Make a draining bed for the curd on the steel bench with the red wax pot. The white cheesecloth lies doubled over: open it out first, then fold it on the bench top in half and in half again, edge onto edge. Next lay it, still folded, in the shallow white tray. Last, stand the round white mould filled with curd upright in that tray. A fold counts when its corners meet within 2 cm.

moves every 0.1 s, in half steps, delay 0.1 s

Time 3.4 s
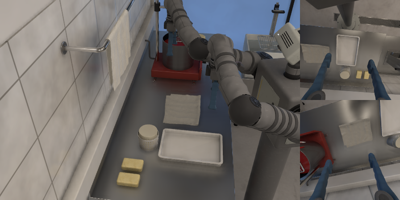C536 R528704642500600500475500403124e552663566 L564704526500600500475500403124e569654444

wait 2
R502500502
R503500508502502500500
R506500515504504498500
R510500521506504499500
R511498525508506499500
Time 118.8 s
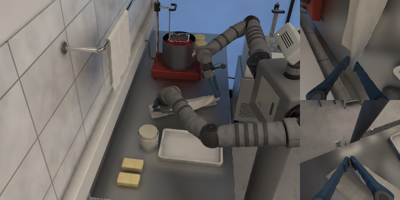C536 R596770618535585460456478413002e643685678 L503770593474578556524562425002e556715481

R520540428479502492500 L522536426476502483500
R520536432485502492500 L520530432477500485500
R519530438489500495500 L517522437481500488500
R516528449500494496500 L516518449485500490500
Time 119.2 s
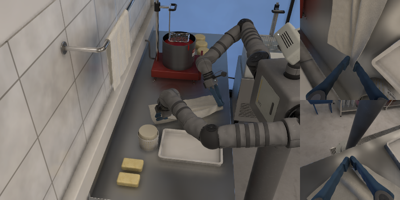C536 R599778606539577451454470417002e636690679 L507776581482587545529548417002e555712476

R510528465511484495500 L512512463491502493500
R506532487527466491500 L506508481494502495500
R500534504538452486510 L501508492496500498510
R495530509540450488509 L498506500498500498507
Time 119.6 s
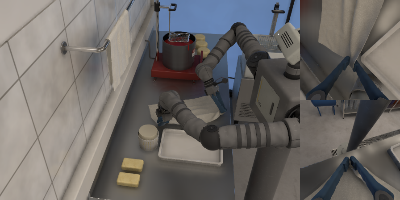C536 R602783599546578458460476412002e626696679 L509779573486591539530542414002e555710473

R491524505533460490527 L498504504500500500517
R492514495523474494500 L500502504500500500500
R493506489512488497527e448526482 L500500502500500500521
R493502487
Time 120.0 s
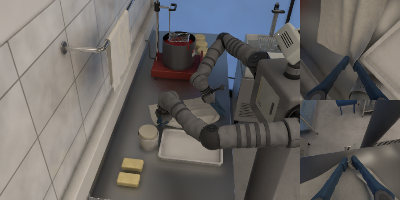C536 R601787600558580484481495402011e607709675 L509779573486591538531541414007e555711474

R495502487
R499502494 L500498502
R498498496 L500494502
R500480498 L500478500
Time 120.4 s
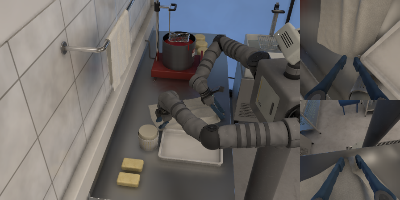C536 R600787598559580490484499401039e603711673 L509779574487591538531541414024e555710474

R498462502498500502497 L502460500500498500503
R485446512502506504500 L512450503498490498500e496474496
R467442528505514507500 L525448507499476494505
R434446553511528511500 L547460513495456487500
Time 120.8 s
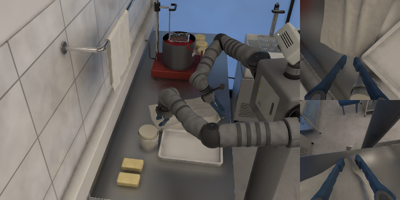C536 R600783598559580489484498401038e605709674 L509775574486591538531541414024e554707474

R409454574516538518500 L566472517494438481500
R389460590520546522500 L582482523494424477500
R380464599521550525497 L588486524495418475503
R376472601523554525500 L590492522493416475500
